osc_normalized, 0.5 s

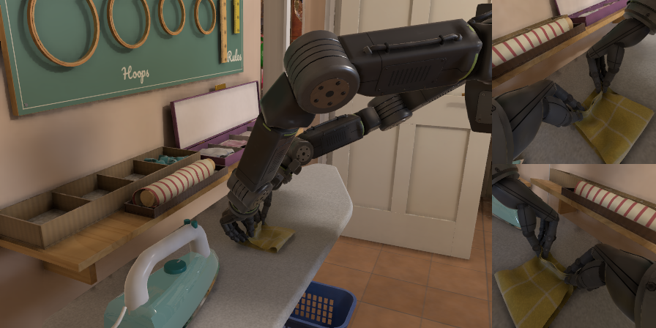R 542 157 907, -22 36 -91, 90 43 -5, 0, tips 15 35 105, 23 42 106, 3 38 106, -10 38 102, -24 40 92. L 531 234 910, -16 -37 -91, -96 26 6, 0, tips 13 -34 105, 22 -41 105, 2 -40 106, -10 -38 102, -23 -40 92. Base. Camera 79 1016 1366, 48 -82 -30, -86 -50 0

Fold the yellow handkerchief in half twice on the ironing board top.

[0.036, -0.007, 0.000, 0.000, 0.000, 0.000, 1.00, 0.000, 0.000, 0.000, 0.000, 0.000, 0.000, 0.000, 0.000, 0.000, 0.000, 0.000, 0.000, 0.000, 0.000, 0.000, 0.025, -0.002, -0.011, 0.000, 0.000, 0.000, 1.00, 0.000, 0.000, 0.000, 0.000, 0.000, 0.000, 0.000, 0.000, 0.000, 0.000, 0.000, 0.000, 0.000, 0.000, 0.000, 0.000, 0.000, 0.000]
